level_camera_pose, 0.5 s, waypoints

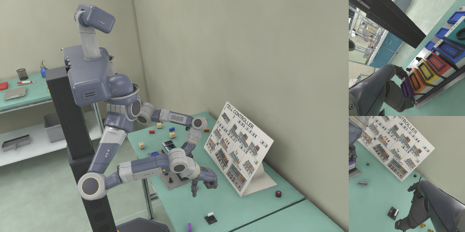R 46 835 874, 0 100 0, 89 0 46, 60, tips 15 -3 124, 16 100 125, 6 44 75, -10 40 66, -22 39 59. L -34 929 1123, 11 96 -25, 92 0 38, 51, tips 13 -14 124, 23 -80 125, 5 -80 124, -10 -43 56, -22 -42 51. Base. Camera 986, -5 49 87, 100 9 0
R511709469500600500589500546060t500500500i500500500m500500500r500500500l500500500 L491732531511596475592500538051t500500500i500500500m500500500r500500500l500500500 B500500500

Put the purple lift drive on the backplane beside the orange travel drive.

R508713481499600500598501518034t500517500i500481500 L491731531510596476592500538072t501514500i500487500m500487501r500500503l501502502
